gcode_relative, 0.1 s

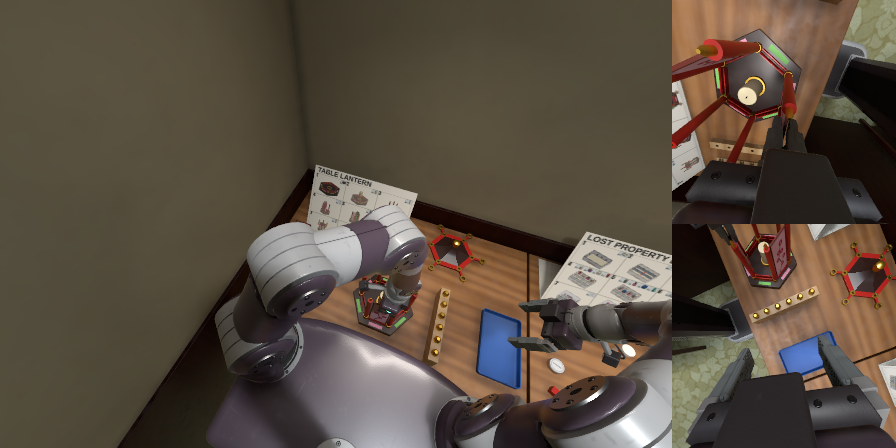R 359 -323 1132, 9 40 -91, 98 -21 0, 92. L 322 -3 984, 0 9 -100, -100 -2 0, 9. Base. Camera 9 26 1817, 53 23 -81, 39 -92 0

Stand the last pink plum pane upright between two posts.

T2 G91 G1 X0.0 Y-0.1 Z1.2 A0.0 B0.0 C0.0 S9.7
